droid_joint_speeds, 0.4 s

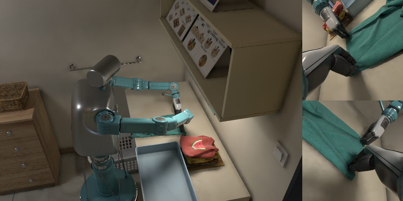R joints 93 13 -109 54 124 -49 -55, 589 -47 23, -1 -10 -99, 13 99 -11, 0, tips 13 42 126, 18 50 125, 5 48 126. L joints 69 18 -49 53 75 -77 -59, 605 137 21, -2 10 -99, -17 98 10, 0, tips 16 -41 122, 21 -56 124, 5 -57 124. Torso joints 263. Base. Camera 116 -1426 1378, 15 79 -60, 98 -21 -3

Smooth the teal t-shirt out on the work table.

[-0.01, 0.06, 0.08, 0.07, 0.03, 0.04, -0.03, 1.00, 0.000, 0.000, 0.000, 0.000, 0.000, 0.000, 0.000, 0.000, 0.000, -0.02, 0.03, 0.05, 0.07, 0.05, 0.00, 0.01, 1.00, 0.000, 0.000, 0.000, 0.000, 0.000, 0.000, 0.000, 0.000, 0.000, 0.000, 0.000, 0.000, 0.000]
